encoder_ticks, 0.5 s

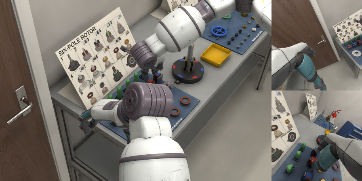R joints 133 28 -124 92 86 -97 161, 776 -217 106, 12 -2 -99, -16 -99 0, 20, tips 22 30 153, 23 86 155, 9 54 93. L joints 122 75 -59 122 -96 95 -135, 585 357 437, 0 0 -100, -100 0 0, 119, tips 21 14 152, 30 -130 154, 6 -130 154. Torso joints 449. Camera 219 851 1242, 36 -60 -72, -86 -51 0
3567,2366,637,3095,3024,949,3876,20,22,30,153,23,86,155,9,54,93,3442,2897,1375,3439,956,3130,514,119,21,14,152,30,-130,154,6,-130,154,449

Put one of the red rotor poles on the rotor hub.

3536,2359,626,3085,3005,974,3890,4,22,42,153,24,75,155,8,54,94,3442,2898,1376,3439,957,3130,514,119,21,13,152,30,-130,154,6,-130,154,449
